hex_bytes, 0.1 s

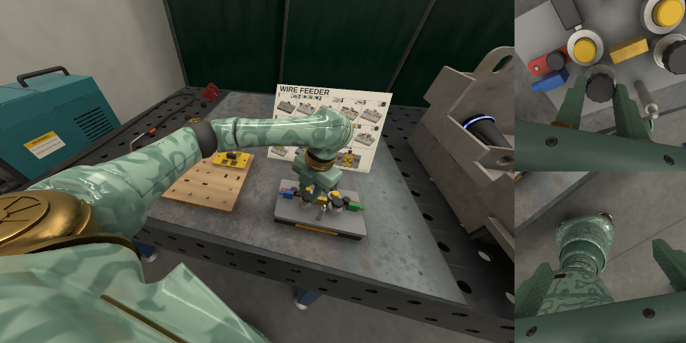R 307 164 16, 0 100 0, 82 0 -57, 110. L 146 393 309, 0 100 0, 64 0 -77, 30. Base. Head 35 44. Camera 497, 0 70 72, 100 0 0

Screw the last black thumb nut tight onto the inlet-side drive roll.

8008008008008008000007FD7FD8037FF801AACC6A800800800800800
